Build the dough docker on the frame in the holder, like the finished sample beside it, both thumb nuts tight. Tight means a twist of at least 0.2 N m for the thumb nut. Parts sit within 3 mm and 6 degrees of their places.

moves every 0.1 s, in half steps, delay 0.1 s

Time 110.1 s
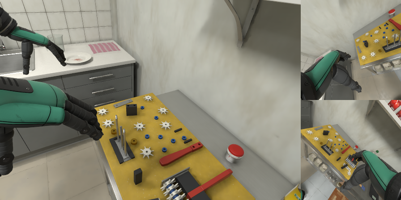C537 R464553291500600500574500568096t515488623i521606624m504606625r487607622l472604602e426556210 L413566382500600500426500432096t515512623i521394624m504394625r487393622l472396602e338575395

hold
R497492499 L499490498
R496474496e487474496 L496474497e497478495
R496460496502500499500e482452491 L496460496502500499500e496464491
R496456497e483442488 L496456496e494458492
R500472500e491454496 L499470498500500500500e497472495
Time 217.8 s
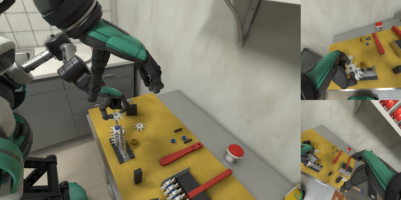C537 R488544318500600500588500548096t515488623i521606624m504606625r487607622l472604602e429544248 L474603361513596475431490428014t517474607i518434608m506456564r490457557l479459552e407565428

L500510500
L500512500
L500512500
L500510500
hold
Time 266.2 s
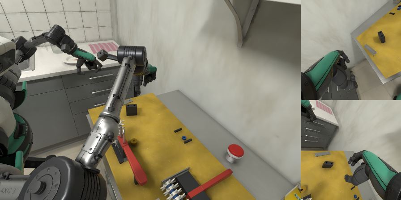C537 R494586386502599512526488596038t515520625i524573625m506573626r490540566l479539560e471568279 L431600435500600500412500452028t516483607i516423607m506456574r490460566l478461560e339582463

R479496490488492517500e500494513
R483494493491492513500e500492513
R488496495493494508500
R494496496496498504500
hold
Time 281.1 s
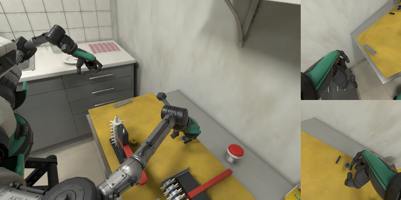C537 R539628365490598517588501547017t517524606i517567607m507544574r490540566l479539559e473579275 L431601435500600500412500452028t516483607i516423607m506456574r490460566l478461560e339583463

R508518503
hold
R500502500500500500500
hold
hold
R509518513
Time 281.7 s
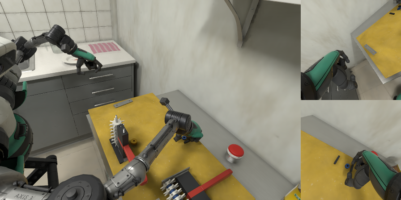C537 R542633366491598517588500548016t517525607i517569607m507543575r490540566l479539560e474582277 L430600435500600500412500452028t516483607i516423607m506456574r490460566l478461560e339582463

R518534527
R513536522
R504522509t500503500i500497500
R499512498t501505500i501495500
R498508496
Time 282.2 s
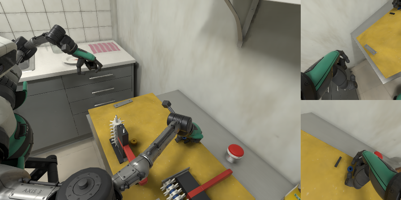C537 R544639370491598516588500548015t517525607i517568608m507543575r490540566l479539560e476584282 L431601435500600500412500452028t516483607i516423607m506456574r490460566l478461560e339582463

R499506498i500495500
Rt500502500i500495500
Ri501495500
Ri500499500
Rt500501499i500499499m500500499r500500499
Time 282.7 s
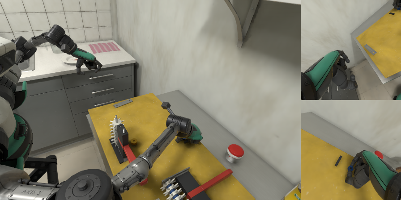C537 R544640370491598517588500548007t518530606i518561608m507543574r490540566l479539560e476585282 L430600435500600500412500452028t516483607i516423607m506456574r490460566l478461560e339582463

Rt500503498i500497498m500500497r500500497l500500498
Rt500505498i501495497l501500497
R500500500m500500497r500500497
R500494500t500505499i501493498m500500497r500500497l501501497
R497484499t500504499i501494498m500500497r500500497
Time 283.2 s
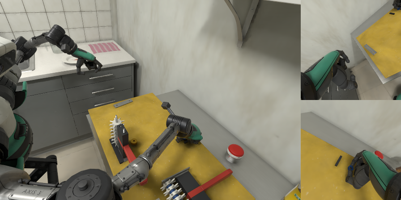C537 R544640370491598517588500548006t518532606i518561607m507543571r490540563l479539557e476585282 L430600435500600500412500452028t516483607i516423607m506456574r490460566l478461560e339582463

R486462498t500501499i501496499m500500497r500500497l500500498e496480491
R470442497500498500500m500500497r500501498l500500498e489470479
R445430497500496500500m500501498e485466465
R424430491500494500500r499502499l500501499e482472455
R411430489500490500500e479476450
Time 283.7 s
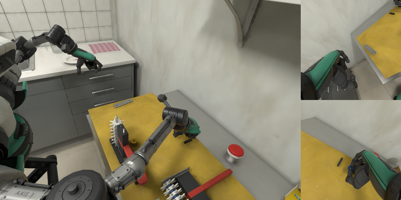C537 R538630369491598517587500549006t518532606i518560608m507544566r490541559l479540554e474580278 L430600435500600500412500452028t516483607i516423607m506456574r490460566l478461560e339582463

R406436487498488501500t500502499i500495498m500500499e477480449
R402438487499486503500t500503499m500500498r500501499l500501499e477484454
R399438486499486503500t500504498i501494497r500501498e475484454
R395444488499486503500m500501498r500501498l500501498e478490460
R394446489500486500500t500504498i501493497e478490464
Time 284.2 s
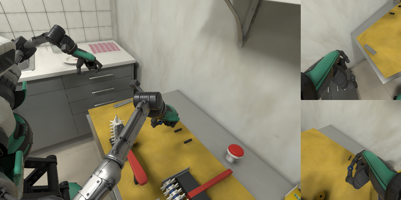C537 R513613366490598516582500557006t518532606i518560608m507544565r490543558l478541552e468574264 L430601435500600500412500452028t516483607i516423607m506456574r490460566l478461560e339582463

R392452490498486501500r500500499e479488472
R394454489499486503500m500500499e480490474
R402462491499488503500e482488478
R412472490499490503500
R431484492
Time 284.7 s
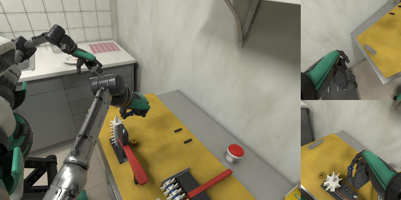C537 R486601363488598514575499566006t518532606i518560608m507545563r490543556l478542551e462572256 L430600435500600500412500452028t516483607i516423607m506456574r490460566l478461560e339582463

R453496495499496503500
R474502497
R487504497t499503498i501494497
R495502498t499501499i501496498
Rm500499502r500500501l501499501
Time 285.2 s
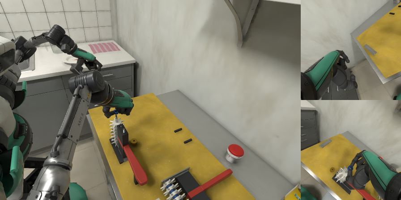C537 R475600361487598514573500568006t518532606i518560608m507545563r490543556l478542551e460572254 L430600435500600500412500452028t516483607i516423607m506456574r490460566l478461560e339582463

Rm500499503r500499502l501499502
Rr500499502
Rm500500502
hold
R502500499
R502504499
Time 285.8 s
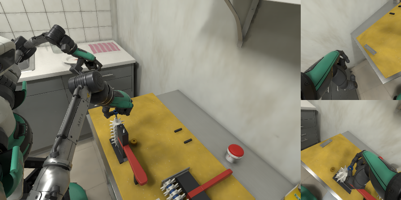C537 R474600361487598513573501569006t518532606i518560608m507544566r490542558l479541553e460572254 L430600435500600500412500452028t516483607i516423607m506456574r490460566l478461560e339582463

R500508500
R500510500
R500510500
R500512500
R500512500
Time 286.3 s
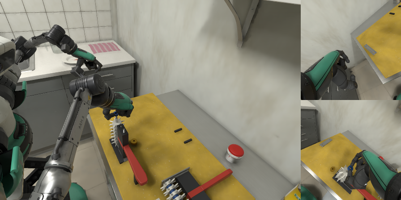C537 R475602361487598513573501569006t518532606i518560608m507544566r490542558l479541553e461572254 L430600435500600500412500452028t516483607i516423607m506456574r490460566l478461560e339582463

R500512500
R499512498
R499512498
R500512500
R500510500
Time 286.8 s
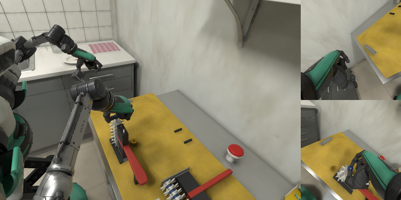C537 R475605361487598513573501569006t518532606i518560608m507544566r490542558l479541553e461574253 L430600435500600500412500452028t516483607i516423607m506456574r490460566l478461560e339582463

R500500500r500500501l500500501
Rt500502499i501495497m500500499r500501500
Rr500501499l500500499
hold
Rm500500499
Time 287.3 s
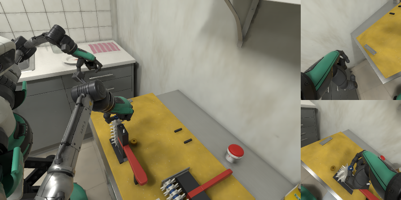C537 R475606361487598513573501569006t518532606i518560608m507544566r490542559l478541553e461574253 L430600435500600500412500452028t516483607i516423607m506456574r490460566l478461560e339582463

hold
Rt500501499r500500499
Ri500496498r500499500
R502500499m500500501r500499501l501500501
Rm500500502
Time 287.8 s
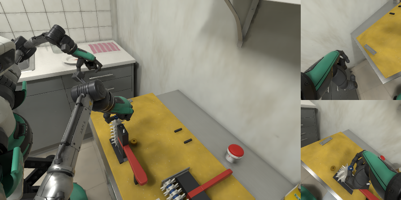C537 R475606361487598513573500569006t518532606i518560608m507544565r490542557l478541552e461574253 L430600435500600500412500452028t516483607i516423607m506456574r490460566l478461560e339582463

R503500496
R502500499
hold
R501500502
R498502501
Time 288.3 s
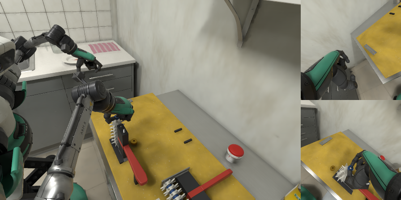C537 R475606361487598513573500569006t519532606i518560608m507544567r490542559l479541553e461574253 L430600435500600500412500452028t516483607i516423607m506456574r490460566l478461560e339582463

hold
R497500499
R496500497
R498500496
hold
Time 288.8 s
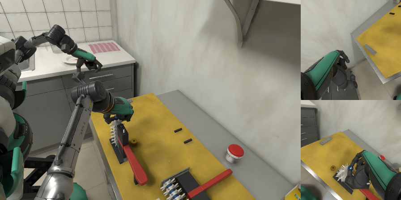C537 R475606361487598513573500569006t518532606i518560608m507544567r490542559l479541553e461574253 L430600435500600500412500452028t516483607i516423607m506456574r490460566l478461560e339582463

R501500502
R501504502
R501508502
R498510501
R498506501
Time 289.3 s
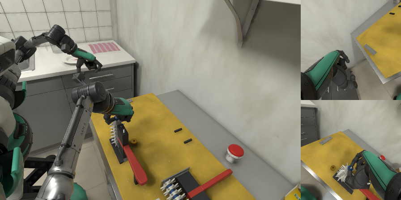C537 R475607361487598513573500569006t518532606i518560608m507544567r490542559l479541553e461575253 L430600435500600500412500452028t516483607i516423607m506456574r490460566l478461560e339582463

hold
R500500500
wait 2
R500504500t499500500r500500501l500500501
R500510500
R500514500
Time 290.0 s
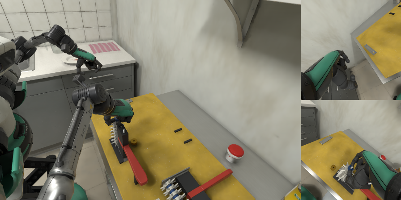C537 R475608361487598513573500569006t518531606i518560608m507544567r490542559l479541553e461575253 L430600435500600500412500452028t516483607i516423607m506456574r490460566l478461560e339582463

R500512500
hold
Rt500503498
Ri500498500
Rt500503499i500498500r500500499
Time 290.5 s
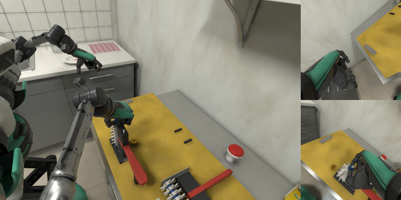C537 R475610361487598513573500569004t518532606i519557606m507544566r490541560l478541554e461576253 L430600435500600500412500452028t516483607i516423607m506456574r490460566l478461560e339582463

hold
Rt500501499
Rt500500499i500498499
R500502500500498500500i500499500r500500501l500500501
Rt500499500i500500499l500500501
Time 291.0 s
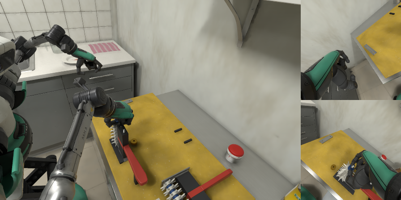C537 R475610361487598514573500569004t518532606i518559608m507544567r491541559l478541554e461576253 L430600435500600500412500452028t516483607i516423607m506456574r490460566l478461560e339582463

R500500500500502500500t500498500i500501500l501500500
R500492500t500497500i500502499l500500499
R500482500500500500500t500499500i500500499r500500499
R506470486t499494501i499507499m500500502r500500501l500500501
R513466464500502500500t498489500i498512500m500499504r500500502
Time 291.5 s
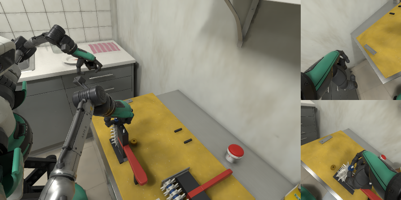C537 R475609361487598514573500569009t518529606i518561607m507544567r491541560l478541554e461576253 L430600435500600500412500452028t516483607i516423607m506456574r490460566l478461560e339582463

R527476437503512501500t498488501i498515500m500499505
R537492414504524503500t499493500m500500505r499500502l500500502
R544508400504534503500r499499504l501499503
R547518393504544503500r500500502l500500502
R549524393504550504500r500500502l500500501
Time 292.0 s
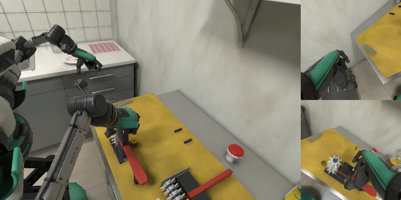C537 R482605344488598518582500557029t516517607i516577607m507544573r490541563l478540557e453584241 L430600435500600500412500452028t516483607i516423607m506456574r490460566l478461560e339582463

R548526391506554504500l500500501
R548530391507558501500e436560463
R548534391507560501500r500499501e437560469
R549538393507560501500l501499501e444556479
R550540394507560501500
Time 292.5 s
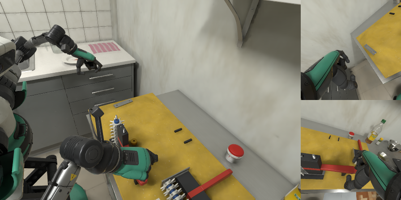C537 R495612316497596529599500511029t516517607i516578607m507544574r490540566l478540559e436601229 L430601435500600500412500452028t516483607i516423607m506456574r490460566l478461560e339582463

R549548397506558499500
R546546401505554497500
R543548407505548497500e459526494
R541548417504540498500e469520496
R532544435501528497500e477514498
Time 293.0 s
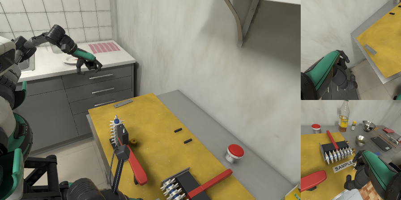C537 R508624290513593533593501462029t516517607i516578607m507544574r490540566l479539559e423610226 L430600435500600500412500452028t516483607i516423607m506456574r490460566l478461560e339582463

R520538456501518497500
R512524474501510497500
R505516488
R502508495500502500500
R502502499500502500500
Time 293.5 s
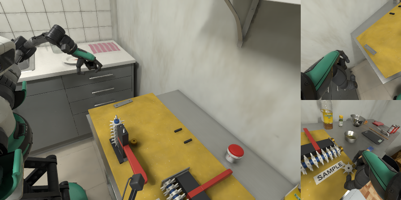C537 R514632279519593532586500449029t516517607i516578607m507544574r490540566l479539559e418613225 L430600435500600500412500452028t516483607i516423607m506456574r490460566l478461560e339582463

hold
hold
R510520502
R520540504
R517540503
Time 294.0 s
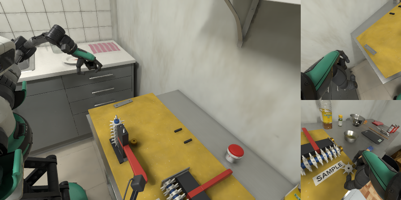C537 R515634279520593532585500448029t516517607i516578607m507544574r490540566l479539559e418612225 L430600435500600500412500452028t516483607i516423607m506456574r490460566l478461560e339582463

R507524501t500504500i500498501
R500512500t501506500i501495501
R500508500
R500508500i500495500
Rt500502500i500495500
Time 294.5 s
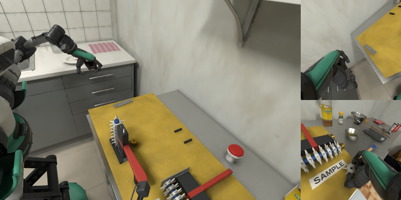C537 R517640279520593532585500448023t517521607i517574608m507544574r490540566l479539559e419611225 L430600435500600500412500452028t516483607i516423607m506456574r490460566l478461560e339582463

R500506500i500495500
Rt499497500i501495500
Rt499500500i500499500
R499504498t499504499i500498499m500500499r500501498l500500499
Rt500508499i501496498m500500497r500500497l500500497
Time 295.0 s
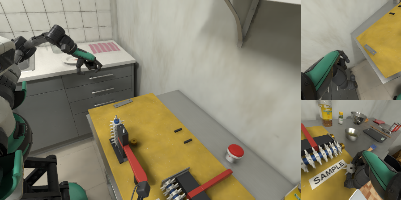C537 R517640279520593532585500448020t518521606i517568607m507544574r490540566l479539559e419611225 L430600435500600500412500452028t516483607i516423607m506456574r490460566l478461560e339582463

Ri501494498r500500497l501500497
Rt500508499i501492498m500500497r500500497
R502502499m500500497r500500497l501501498
R502496499t500508498m500500497r500500497l500500498
R499484503i501492497m500500497r500500497l500500498
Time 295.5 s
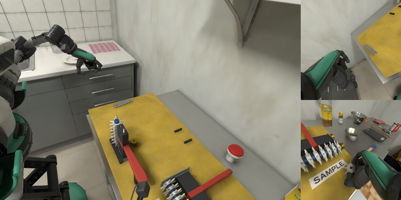C537 R517640279519593532585500448017t518524606i517567607m507544569r490540562l479540556e419611225 L430600435500600500412500452028t516483607i516423607m506456574r490460566l478461560e339582463

R492460515500498500500t500507498i501493498m500500497r500500497l500500498e510502502
R484438530500492500500t500504499i501496499m500500497l500501498e521498505
R475424553498480501500t500503499i501497499r500501498e530492505
R468420570497468504500m500501499l500501499
R464422585498456505500r500502500
